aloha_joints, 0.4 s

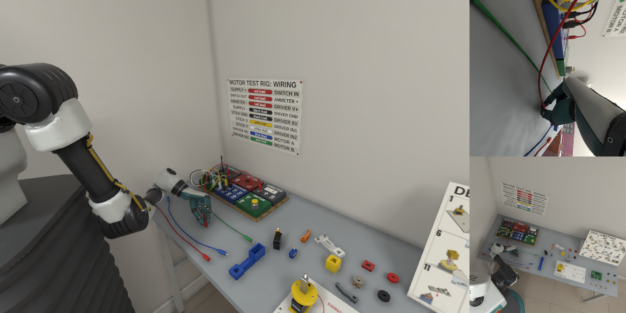R joints 3 10 73 -39 -105 60, 245 -431 14, -70 -14 -70, 19 -98 1, 0, tips 15 36 125, 16 57 127, 7 44 65, -10 41 58, -22 41 53. Torso joints 452. Base. Camera -463 -476 580, 91 -11 -41, -15 -99 -7
[0.048, 0.174, 1.269, -0.672, -1.827, 1.051, 0.00, 0.015, 0.036, 0.125, 0.016, 0.057, 0.127, 0.007, 0.044, 0.065, -0.010, 0.041, 0.058, -0.022, 0.041, 0.053, 0.452, 0.000, 0.000, 0.000]

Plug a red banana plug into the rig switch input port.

[0.090, 0.159, 1.160, -0.709, -1.819, 1.033, 0.00, 0.016, 0.045, 0.122, 0.018, 0.045, 0.123, 0.007, 0.045, 0.064, -0.010, 0.042, 0.057, -0.021, 0.041, 0.053, 0.452, 0.000, 0.000, 0.000]
